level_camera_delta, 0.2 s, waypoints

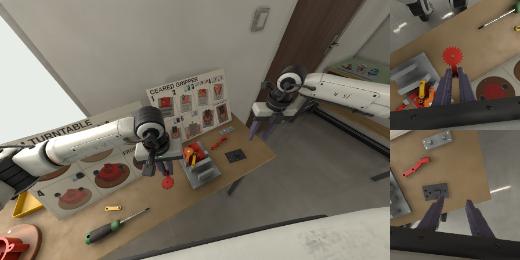R 268 436 346, 0 100 0, 100 0 2, 51. L -103 471 207, 0 100 0, -99 0 -14, 15. Base. Head -10 49. Camera 568, 0 75 66, 100 0 0

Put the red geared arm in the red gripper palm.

L521499516500535499485 B500500500
